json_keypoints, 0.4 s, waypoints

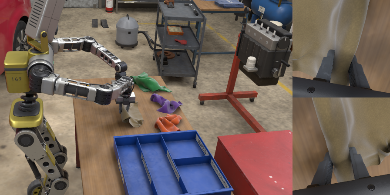R 493 -38 77, -1 14 -99, 100 0 -1, 31. L 495 89 81, 0 -14 -99, -100 1 0, 26. Base. Camera 149 -1706 1130, 24 84 -49, 97 -23 7
{"right": {"points": [494.3, -55.4, 196.0, 468.0, -38.4, 77.5, 518.5, -38.4, 77.0]}, "left": {"points": [495.2, 105.5, 199.4, 472.4, 88.9, 80.5, 518.4, 88.6, 80.6]}, "base": [0.0, 0.0, 0.000]}

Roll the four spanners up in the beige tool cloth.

{"right": {"points": [450.5, -55.9, 262.7, 427.0, -39.0, 144.1, 472.7, -39.0, 143.8]}, "left": {"points": [450.5, 105.1, 262.7, 429.9, 88.8, 143.8, 471.2, 88.7, 143.8]}, "base": [0.1, 0.0, 0.000]}
